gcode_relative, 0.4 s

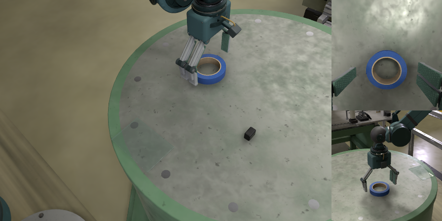R 414 -808 32, 0 0 -100, -71 71 0, 160. Camera -272 -738 707, 60 7 -79, 0 -100 -10

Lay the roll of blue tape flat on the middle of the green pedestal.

G91 G1 X0.4 Y0.0 Z-5.4 A0.0 B0.0 C0.0 S135.8
